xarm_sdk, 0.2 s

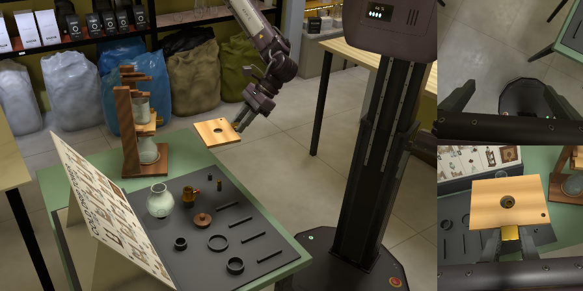R 328 -309 260, 55 -32 -77, -51 -86 0, 27. L 255 199 255, 34 -1 -94, 0 -100 1, 110. Base. Camera 1144 289 866, -64 -53 -56, -63 77 0
right.set_servo_cartesian([328.3, -309.0, 259.8, -179.7, -39.4, -31.2])
right.set_gripper_position(211)
left.set_servo_cartesian([255.4, 199.1, 255.1, 179.6, -19.9, -0.1])
left.set_gripper_position(850)
base.move(0.0, 0.0, 0.0)

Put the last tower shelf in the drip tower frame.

right.set_servo_cartesian([313.6, -358.6, 275.0, -179.8, -39.8, -33.5])
right.set_gripper_position(0)
left.set_servo_cartesian([254.2, 198.5, 255.2, 179.6, -20.0, -0.1])
base.move(-0.1, 0.1, 0.0)
